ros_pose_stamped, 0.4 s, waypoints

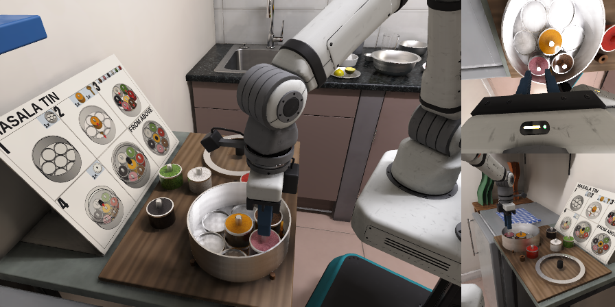R 251 474 108, 0 0 -100, 41 -91 0, 28. Camera 72 793 490, 51 -65 -56, -80 -60 -3
pose: {position: {x: 0.2508, y: 0.4738, z: 0.1076}, orientation: {x: 0.977, y: 0.212, z: -0.001, w: 0.001}}
gripper: {position: 0.0279}

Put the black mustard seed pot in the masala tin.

pose: {position: {x: 0.2991, y: 0.4844, z: 0.1254}, orientation: {x: 0.977, y: 0.212, z: 0.000, w: 0.000}}
gripper: {position: 0.0309}
